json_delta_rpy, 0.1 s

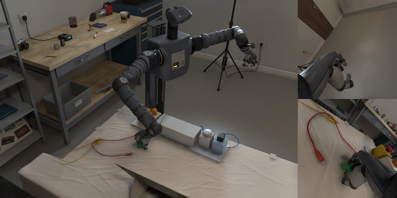R 371 -517 -2, 0 -1 -100, -100 1 0, 8, tips 17 30 107, 18 63 108, 7 43 74, -10 40 66, -22 39 60. L 445 358 268, 9 -16 -98, -32 -94 12, 16, tips 17 -25 107, 17 -69 108, 6 -43 74, -10 -40 66, -21 -39 59. Base. Camera 1279 -1197 1081, -65 52 -55, 63 78 0

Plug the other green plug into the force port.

{"right": {"grip": 0.04, "index": {"index_x": 0.1, "index_y": -1.1, "index_z": 0.1}}}
